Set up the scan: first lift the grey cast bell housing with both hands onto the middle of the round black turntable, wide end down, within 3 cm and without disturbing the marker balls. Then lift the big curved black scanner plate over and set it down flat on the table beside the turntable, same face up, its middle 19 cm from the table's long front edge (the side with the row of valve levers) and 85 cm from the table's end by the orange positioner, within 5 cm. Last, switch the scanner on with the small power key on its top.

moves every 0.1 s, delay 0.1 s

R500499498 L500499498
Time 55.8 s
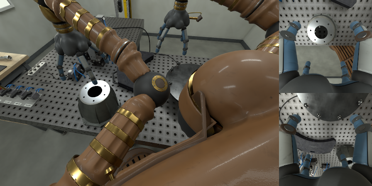C554 R548587409500600500419500441195t500390679i609500679m500609679r391500679e626539345 L432588353500600500581500559195t500610679i610500679m500390679r390500679e508561297

R500496498 L500497498
R500491498e499494502 L499491498e499492501
R499483498e499486502 L499483498e499484501
R499477498e499480502 L499477498e499479501
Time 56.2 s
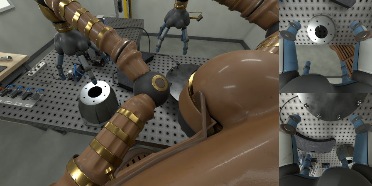C554 R548587409500600500419500441195t500390679i609500679m500609679r391500679e626540344 L432587353500600500581500559195t500610679i610500679m500390679r390500679e507562297

R499472498e498478501 L500473498e499477502
R500477498e499482501 L500478498e499481501
R500482498e500485502 L500483498e499484501
R500481499e500483502 L500481499e499482501
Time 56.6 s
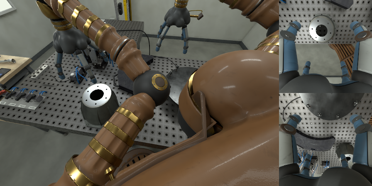C554 R548585409500600500419500441195t500390679i609500679m500609679r391500679e626539345 L432586353500600500581500559195t500610679i610500679m500390679r390500679e507561298

R500478499e499480502 L500477498e499478501
R500477498e499480501 L499478497e499478500
R499480497e499483501 L499481498e499481500
R499483497e500487502 L500484498e499485501
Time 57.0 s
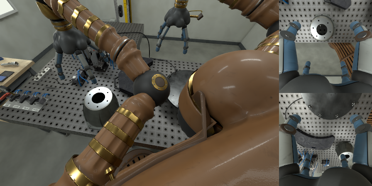C554 R548585409500600500419500441195t500390679i609500679m500609679r391500679e626539344 L432585353500600500581500559195t500610679i610500679m500390679r390500679e507561297

R500486498e500487502 L500487498e500486500
R500492499e500492502 L500492498e500490500
hold
hold
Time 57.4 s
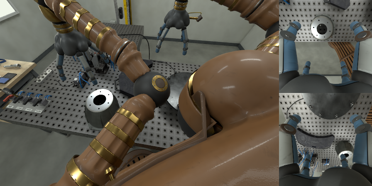C554 R548587409500600500419500441195t500390679i609500679m500609679r391500679e626539345 L432588353500600500581500559195t500610679i610500679m500390679r390500679e508561297

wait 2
L499499498
hold
L498498499
L497497500501501501500
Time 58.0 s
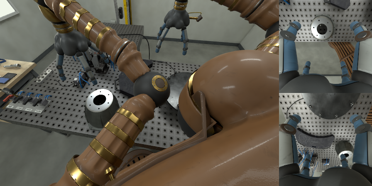C554 R548587409500600500419500441195t500390679i609500679m500609679r391500679e626539344 L432587353500600500581500559195t500610679i610500679m500390679r390500679e508561297

L496496502502501502500e496505503
L494495503503501502500e496508503
L492495504503502503500e495507504
Re499502502 L491494505503502503500e493508504
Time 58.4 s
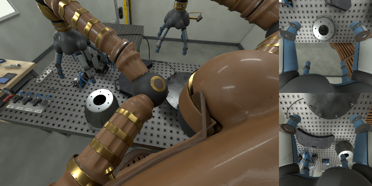C554 R548587409500600500419500441195t500390679i609500679m500609679r391500679e626539344 L430586355498600502582501557195t500610679i610500679m500390679r390500679e506563298

L490492506504503504500e491510506
L489491507505503505500e492512505
L489491508505503505500e490512506
L488489509505504506500e489514506
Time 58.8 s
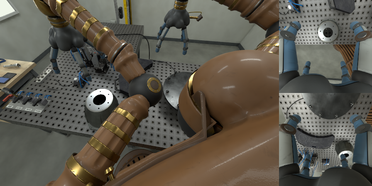C554 R548586409500600500419500441195t500390679i609500679m500609679r391500679e626539344 L425582359492599508584503554195t500610679i610500679m500390679r390500679e503566300

L487489510505505507500e488516506
L487489511505506508500e486516507
L487488512505507508500e484519507
L489488512505508509500e483519507
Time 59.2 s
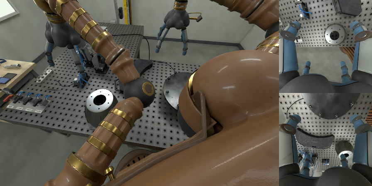C554 R548587409500600500419500441195t500390679i609500679m500609679r391500679e626539344 L420578364482597516587509548195t500610679i610500679m500390679r390500679e498573303

L490488513505508510500e482522506
L492489514504509510500e482523505
L493491515503510511500e481521505
L494492515503511512500e480524504
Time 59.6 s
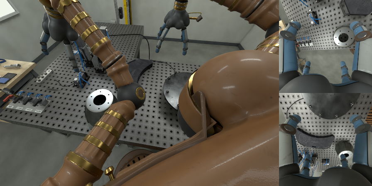C554 R548587409500600500419500441195t500390679i609500679m500609679r391500679e626539344 L415573372470592524591519537195t500610679i610500679m500390679r390500679e490582306

L497495516502512512500e478526503
L500498517501513512500e478525502
L502501517500514512500e477527500
L505506517498515513500e476528499
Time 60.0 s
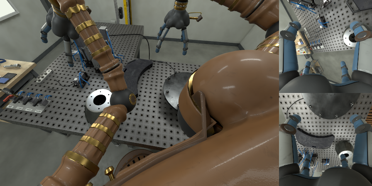C554 R548587409500600500419500441195t500390679i609500679m500609679r391500679e626539344 L413571380459585532591536521195t500610679i610500679m500390679r390500679e481593307

L508511517497516513500e476528498
L510517517496517512500e475530496
L512523517494518512500e474530494
L514528516493518512500e474530492
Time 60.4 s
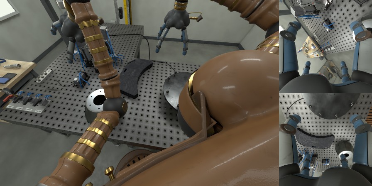C554 R548587409500600500419500441195t500390679i609500679m500609679r391500679e626539344 L417575389451578539584554497195t500610679i610500679m500390679r390500679e470606306

L516533514492519511500e474529491
L517536513491521510500e473527490
L516535511491522509500e471523491
L515529509491524507500e469519492
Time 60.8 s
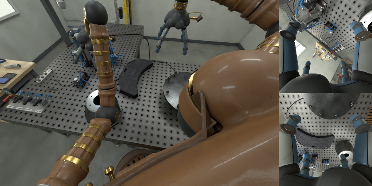C554 R548587409500600500419500441195t500390679i609500679m500609679r391500679e626539344 L424590397449574543567566466195t500610679i610500679m500390679r390500679e458619302

L514519508493525505500e468512495
L512508506495525504500e468506498
L510497503496525503500e468500500
L509489501497525502500e467496502
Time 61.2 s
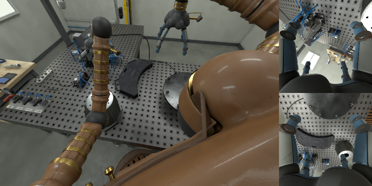C554 R548587409500600500419500441195t500390679i609500679m500609679r391500679e626539344 L431599401458575552542566438195t500610679i610500679m500390679r390500679e444626299

L509484499499526503500e467494502
L509482496499526504500e466492502
L509481493499525504500e466490501
L509483489499525504500e466490500
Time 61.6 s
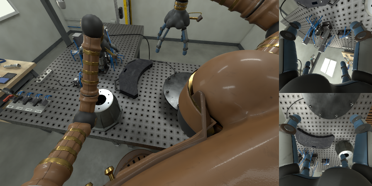C554 R548587409500600500419500441195t500390679i609500679m500609679r391500679e627539344 L436595402475575562510565425195t500610679i610500679m500390679r390500679e429624299

L510485486498525506500e466490499
L510488483498525507500e466489498
L510492480497526506500e466490495
L510496477497525506500e467490494
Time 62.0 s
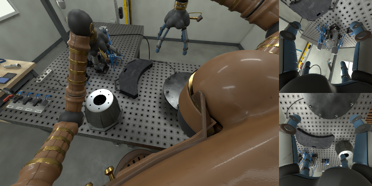C554 R548587409500600500419500441195t500390679i609500679m500609679r391500679e627539344 L442590397491575566475562426195t500610679i610500679m500390679r390500679e414620298

L509499474496525507500e467490493
L508503471495525508500e468490492
L506506470495524507500e469489491
L504509469494523507500e469490489
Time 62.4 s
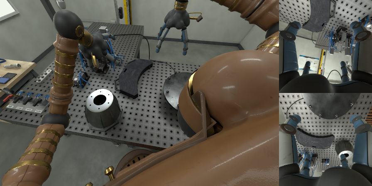C554 R548587409500600500419500441195t500390679i609500679m500609679r391500679e627539344 L447591386506578562442553438195t500610679i610500679m500390679r390500679e400617294

L500512468493523506500e469490488
L496514469492521506500e470490487
L491515472491519505500e470489486
L488516474491517504500e472490485
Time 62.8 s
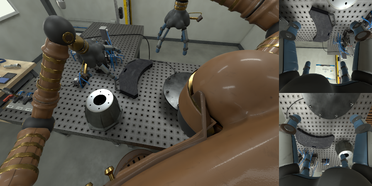C554 R548587409500600500419500441195t500390679i609500679m500609679r391500679e627539344 L448597373515585550419540458195t500610679i610500679m500390679r390500679e386614288

L484517477491515502500e474492484
L481516481491513501500e475491484
L477514485492511500500e476491484
L475514487493509499500e478492484
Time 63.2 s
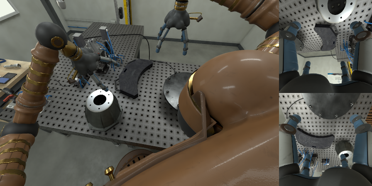C554 R548587409500600500419500441195t500390679i609500679m500609679r391500679e627539344 L442606363521591535409531473195t500610679i610500679m500390679r390500679e374611281

L474513489493508498500e479492483
L473512491493506498500e481492484
L472512492494505498500e483493484
L473511493495504497500e484494484
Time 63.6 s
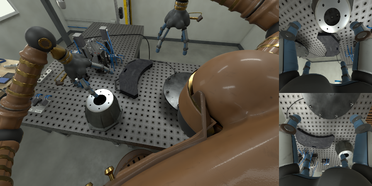C554 R548587409500600500419500441195t500390679i609500679m500609679r391500679e627539344 L431613358527594522407531481195t500610679i610500679m500390679r390500679e365608272

L473509493496502496500e485493485
L474509493496502497500e486495485
L476508494497501497500e488495486
L478507494497501497500e490495488
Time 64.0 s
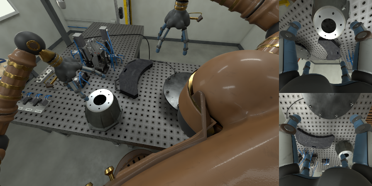C554 R548587409500600500419500441195t500390679i609500679m500609679r391500679e627539344 L419618355532594514407534484195t500610679i610500679m500390679r390500679e357605265

L479506494497501497500e491495489
L480506495498500497500e492496490
L483504495499500497500e493497490
L485503495499500497500e494497492
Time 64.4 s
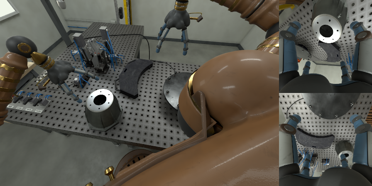C554 R548587409500600500419500441195t500390679i609500679m500609679r391500679e627540344 L410621354537592510409538483195t500610679i610500679m500390679r390500679e353604259

L487503495499500498500e495497494
L489503495499500498500e496497495
L492502496e497497497
L494501497
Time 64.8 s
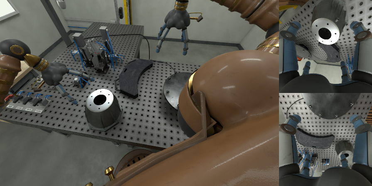C554 R549587409500600500419500441195t500390679i609500679m500609679r391500679e628539344 L404623352541591508411542483195t500610679i610500679m500390679r390500679e350603255

L496500497
hold
L500499498500500499500
hold
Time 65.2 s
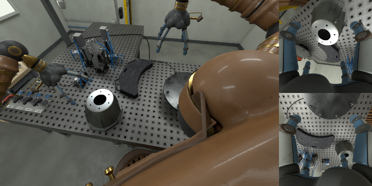C554 R549587409500600500419500441195t500390679i609500679m500609679r391500679e627539344 L403623351541591508411542483195t500610679i610500679m500390679r390500679e350603254

L500499499500500500500
Lt500503498i503500498m500503500r497500498
Lt500521488i514500493m500509502r486500493
Lt500523486i515500492m500519505r485500492
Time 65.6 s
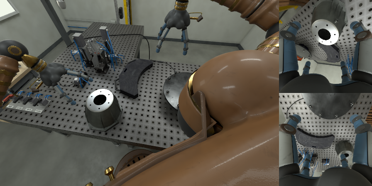C554 R549587409500600500419500441195t500390679i609500679m500609679r391500679e627539344 L403623352542591508411542483195t500610679i610500679m500391679r390500679e350603254

Lt500523485i516500492m500519505r484500492
Lt500514489i514500492m500519504r486500492
Li513500491m500519502r487500491
Lt500504497i510500492m500519502r490500492
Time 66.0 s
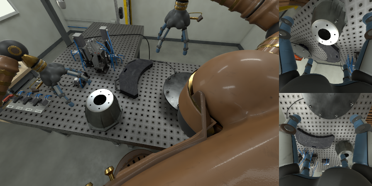C554 R549587409500600500419500441195t500390679i609500679m500609679r391500679e627539344 L403623352542591508411542483195t500637662i628500670m500411684r372500670e350603254

Li508500494m500519501r492500494
Lm500518500
Lm500517499
Lm500515499
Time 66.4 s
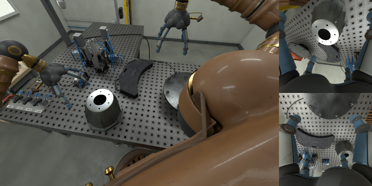C554 R549587409500600500419500441195t500390679i609500679m500609679r391500679e627539344 L403623352542591508411542483188t500641659i639500661m500433685r361500661e350603254

Lm500514500
Lm500512500
Lm500512499
Lm500513498
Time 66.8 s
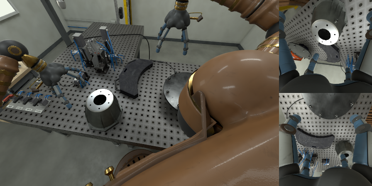C554 R549587409500600500419500441195t500390679i609500679m500609679r391500679e627539344 L403623352542591508411542483171t500641659i640500661m500450685r360500661e350603254

L499499497m500514498
L499499496m500513498
Lm500512498
Lm500513497
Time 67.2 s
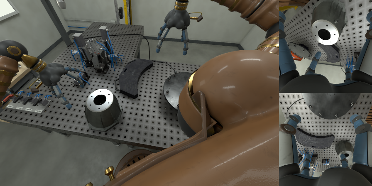C554 R549587409500600500419500441195t500390679i609500679m500609679r391500679e627539344 L403623351542591508411542483156t500641659i640500661m500465683r360500661e350603253

Lm500512497
hold
Rt500488494i513500494m500513494r502500500
Rt500478487i515500493m500515493r519500505 Lm500501499
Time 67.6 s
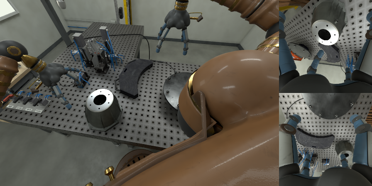C554 R549587409500600500419500441195t500390679i609500679m500609679r391500679e627539344 L403623351542591508411542483142t500641659i640500661m500479680r360500661e350603253

Rt500477486i515500493m500515493
Rt500479485i512500492m500512492r519500504
Ri510500493m500510493r519500503
Ri510500493m500510493r519500502
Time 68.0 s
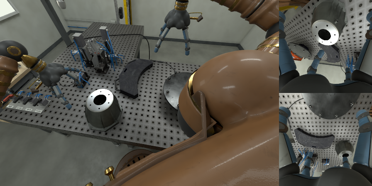C554 R549587409500600500419500441195t500366664i625500671m500625671r408500684e627539344 L403623351542591508411542483141t500641659i640500661m500480679r360500661e350603253

Ri511500492m500511492r519500501
Rr519500500
Rr518500500
Rr516500499
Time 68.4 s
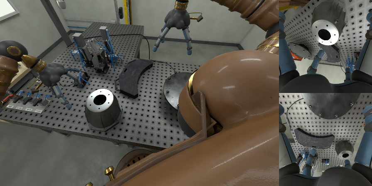C554 R549587409500600500419500441195t500359659i637500663m500637663r431500685e627539344 L403623351542591508411542483141t500641659i640500661m500480679r360500661e350603253

Rr514500499
Rr514500499
Rr512500500
Rr512500499
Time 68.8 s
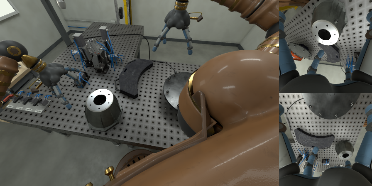C554 R549587409500600500419500441195t500359659i639500661m500639661r449500684e627539344 L403623351542591508411542483141t500641659i640500661m500480679r360500661e350603253

Rr513500499
R500498497r513500498
R500498496r513500497
Rr514500497
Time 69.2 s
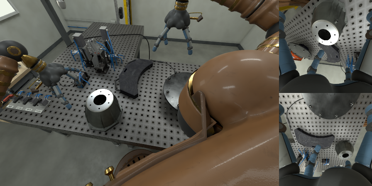C554 R549587409500600500419500441195t500359659i639500661m500639661r463500683e628539344 L403623351542591508411542483141t500641659i640500661m500480679r360500661e350603253

Rr513500496
R499498498
hold
R497500497
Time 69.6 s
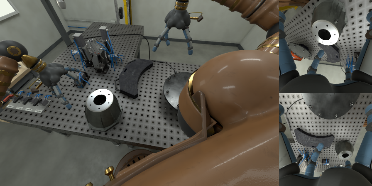C554 R548586409500600500419500441195t500359659i639500661m500639661r478500679e628539344 L403623351542591508411542483141t500641659i640500661m500480679r360500661e350603253

R493504494501498501500 L501500498e497493500
R487507492501496502500 L501502498e496491499
R482509489501494502500 L501503498e496491499
R477511487501493502500 L501503499e497493499
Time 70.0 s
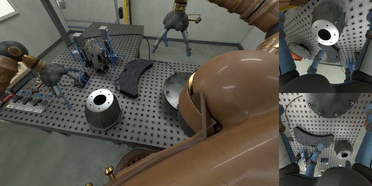C554 R545588407498600501421499439195t500359659i639500661m500639661r480500679e628541345 L403624351541591508411542483141t500641659i640500661m500480679r360500661e348601253

R472514485501492503500 L501504499
R466516482502490504500 L501505499
R461519479502488505500 L503507499
R458521477502487506500 L503508498
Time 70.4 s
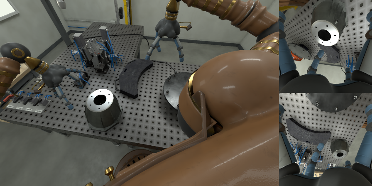C554 R533595401494600502429498429195t500359659i639500661m500639661r480500679e626546348 L404626351542591508411542483141t500641659i640500661m500480679r360500661e348600252

R457522478502487506500 L503508498
R458522479502487506500e485524519 L503508498
R458521479502487506500e482524520 L503508499
R458521479502487506500e480523520 L503508499
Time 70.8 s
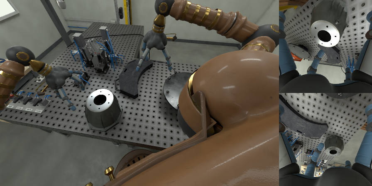C554 R514605392486599503445495416195t500359659i639500661m500639661r480500679e621554356 L405630351542591508411542483141t500641659i640500661m500480679r360500661e349602252

R457522478502487506500e477524521 L502508499
R456522478502488506500 L502508498
R457523478502488505500 L503508498
R457524478502487505500 L503509499
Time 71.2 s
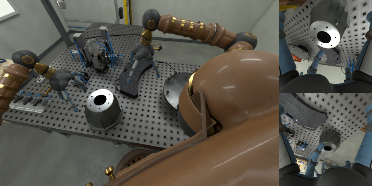C554 R494616383478597503463494407195t500359659i639500661m500639661r480500679e612564364 L406634352542591508411542483141t500641659i640500661m500480679r360500661e350605251

R456522478502487506500 L503507499
R457521478502487506500 L503507499
R458521478502487506500 L502507498
R459520479502488506500 L502507498
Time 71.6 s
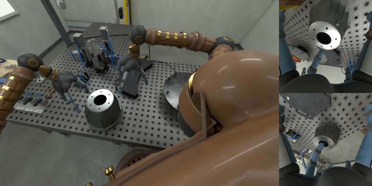C554 R475626374470595500484495401195t500359659i639500661m500639661r480500679e599573372 L408638352542591508411542483141t500641659i640500661m500480679r360500661e351607251

R462519480502489505500 L502507498
R465518483502490505500 L503506498
R469517486502491505500 L502505499
R473515487502492504500 L502505499
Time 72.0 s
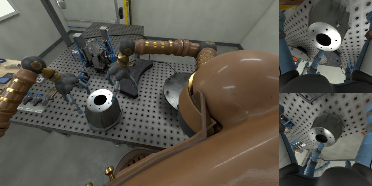C554 R458635366464593496502497400195t500359659i639500661m500639661r480500679e586581378 L409642352542591508411542483141t500641659i640500661m500480679r360500661e352610251

R477513489502493503500 L502504499
R480510490501494503500 L502503498
R484508491501495503500 L501503498
R487506493501496502500 L501502499
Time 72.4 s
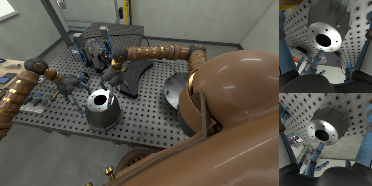C554 R447642361460591493514499401195t500359659i639500661m500639661r480500679e577586380 L410644352542591508411542483141t500641659i640500661m500480679r360500661e353611251

R490505493501497501500 L501501499
R493504495500498501500
hold
hold
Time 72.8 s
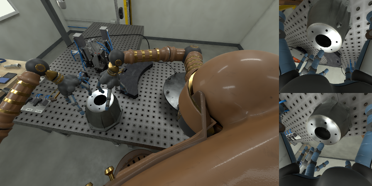C554 R442644358459591492519500402195t500359659i639500661m500639661r480500679e573589381 L410645352542591508411542483141t500641659i640500661m500480679r360500661e353611251

hold
hold
hold
R500500499 L500500499
hold
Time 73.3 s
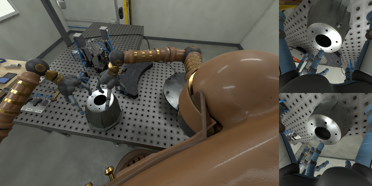C554 R442644358458591492519500402195t500359659i639500661m500639661r480500679e573589381 L410645352542591508411542483141t500641659i640500661m500480679r360500661e353611251

hold
hold
R499505499 L501505499e500501501
R498512499501500501500 L503512500e501504501
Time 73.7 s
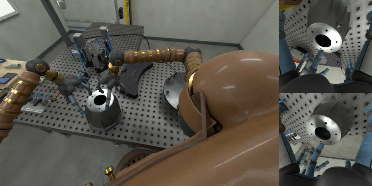C554 R442645359458591492519500402195t500359659i639500661m500639661r480500679e573589381 L410645352542591508411542483141t500641659i640500661m500480679r360500661e353611251

R496519498500500502500 L504517500500500499500e504509500
R496523498 L505521500501501498500e506512499
R496527498500500501500 L506526501
R494529499 L506529501
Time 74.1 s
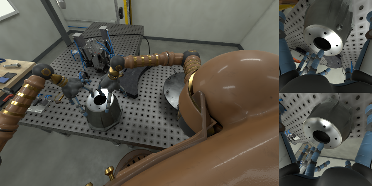C554 R440653358457590491519500402195t500359659i639500661m500639661r480500679e573594380 L412653353543590508412544484141t500641659i640500661m500480679r360500661e354614250

R496530499501500499500 L504530501500499501500
R498530499501500498500 L501530500499499503500
R499529500501501496500 L500529499499500505500
R501527500502501494500 L499528498500500506500e503503502
